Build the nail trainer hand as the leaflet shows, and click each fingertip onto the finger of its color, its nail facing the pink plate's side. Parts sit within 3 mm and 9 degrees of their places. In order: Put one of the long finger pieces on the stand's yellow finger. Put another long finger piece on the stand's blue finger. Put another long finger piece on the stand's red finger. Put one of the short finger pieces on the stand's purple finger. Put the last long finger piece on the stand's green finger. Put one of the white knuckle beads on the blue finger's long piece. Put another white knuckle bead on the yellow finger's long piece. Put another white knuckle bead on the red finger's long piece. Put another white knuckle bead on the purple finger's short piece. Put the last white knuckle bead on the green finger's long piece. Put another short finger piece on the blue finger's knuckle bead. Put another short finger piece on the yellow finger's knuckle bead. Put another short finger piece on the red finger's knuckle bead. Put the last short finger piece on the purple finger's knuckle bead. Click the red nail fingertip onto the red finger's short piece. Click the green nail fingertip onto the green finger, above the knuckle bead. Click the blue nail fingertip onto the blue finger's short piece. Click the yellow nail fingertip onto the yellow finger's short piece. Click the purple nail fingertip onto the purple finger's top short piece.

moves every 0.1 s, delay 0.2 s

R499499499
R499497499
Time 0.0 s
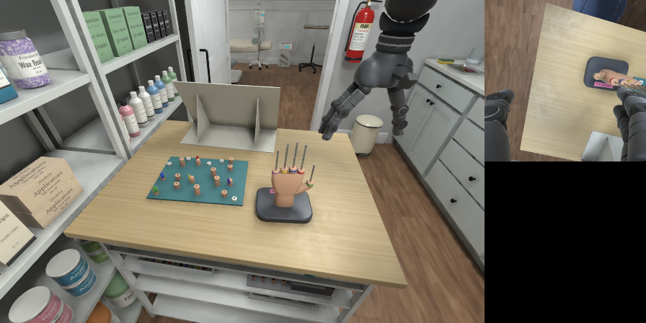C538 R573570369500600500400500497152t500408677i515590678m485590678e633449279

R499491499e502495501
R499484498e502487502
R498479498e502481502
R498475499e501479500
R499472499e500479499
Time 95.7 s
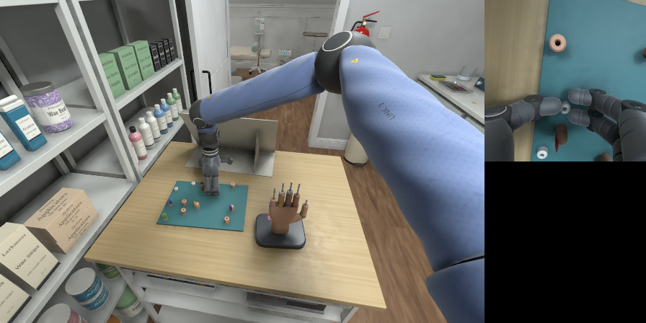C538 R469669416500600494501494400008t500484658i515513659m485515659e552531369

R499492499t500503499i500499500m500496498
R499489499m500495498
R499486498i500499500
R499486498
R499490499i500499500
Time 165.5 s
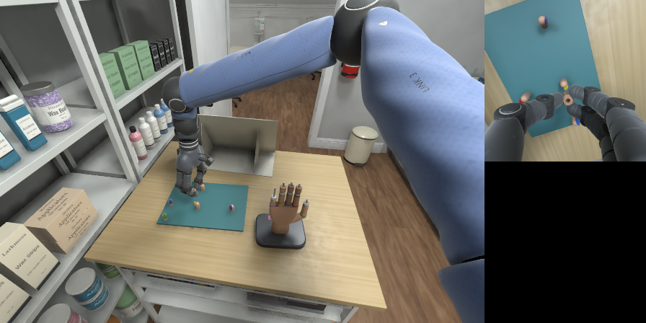C538 R458642392496600496454495411006t500486676i515514678m485514678e558514365

R547462481e549475483
R549466482e550479482
R550468481e550481480
R550470480e550483478
R551471480e551485475
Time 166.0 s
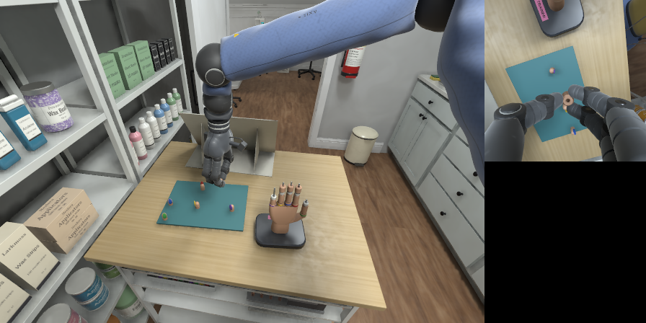C538 R484621382497600496454495411005t500486676i515514678m485513677e585499356

R553473480e552487472
R550478480e548492472
R543484483e540496476
R532490487e530499482
R521495491e520500488
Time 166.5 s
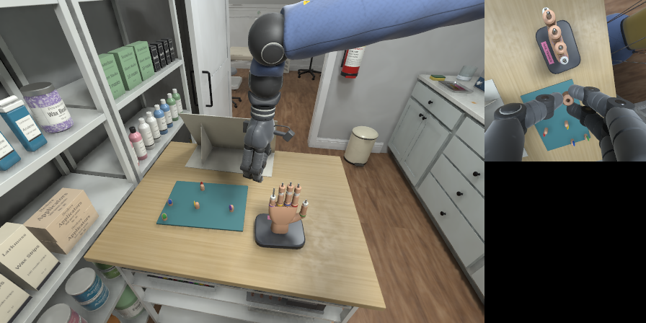C538 R512607372496600496454494411005t500486676i515514678m485513677e614490341

R510498495
hold
R499499499
hold
R499501498
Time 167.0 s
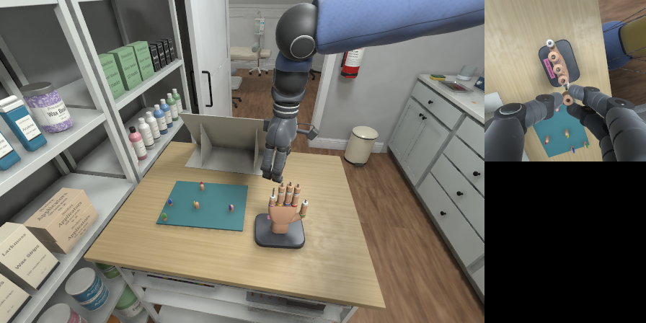C538 R523604368497600495454494411005t500486676i515514678m485513677e623489335

R499510498499500498500
R499520498
R498519499500500498500
R499513499
R499514498500500500500
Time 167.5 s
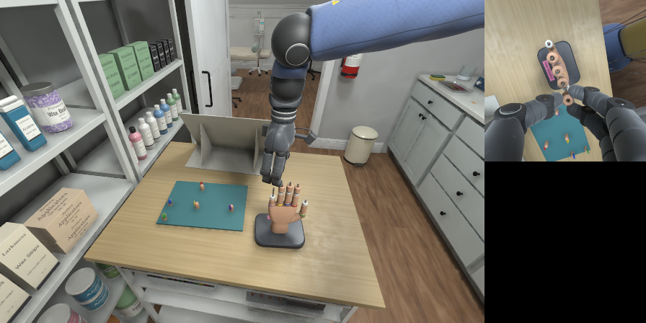C538 R523609368499600493454494411005t500486676i515514678m485513677e622492337

R499518497e501511506
R499516499t500504499i500496499m500497500
R499510499t500505498m500497499
R499504498t500504498
hold
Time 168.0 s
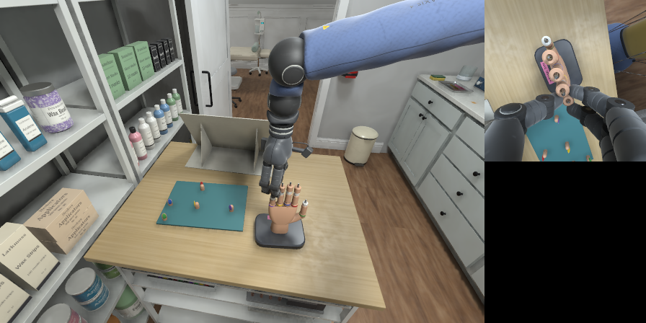C538 R523619368500600493454494411005t500486676i515513678m485513678e620496341

Rt500503499i500497499m500497499
hold
Rm500498499
Rt500501500i500499500m500499500
Rt500499500i500501500m500501500
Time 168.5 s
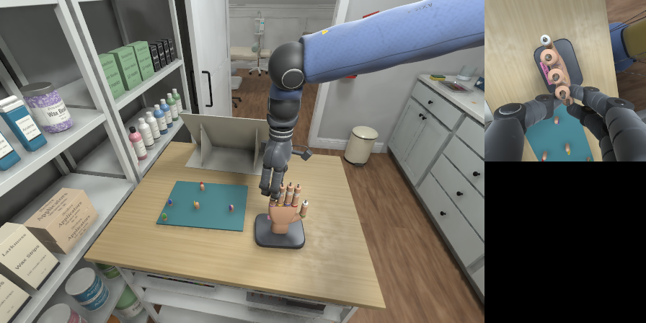C538 R523620367500600493454494411006t500485676i515513678m485513678e620497341

Rt500498500i500502500m500502500
R499499499t500497500i500504500m500504500
Rt500496500i500505500m500505500
Rt500494500i500507500m500508500
Rt500495500m500506500
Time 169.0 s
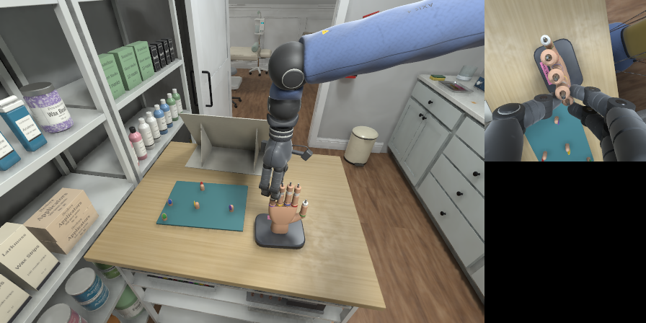C538 R523620367500600493454494411010t500483677i515515678m485516678e620497341

Rm500503500
Rt500498500
R499497499
R498488499
R498479500
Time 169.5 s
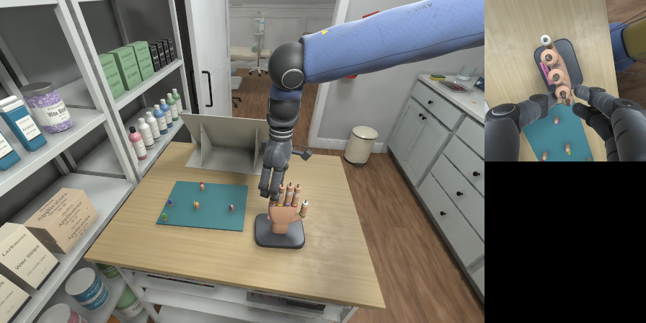C538 R523620368500600493454494411023t500476677i515522678m485523678e620497341

R498475499
R497477500
R489487506500499500500e491493501
R480499514500497500500e480498510
R468510522500494500500e468506520
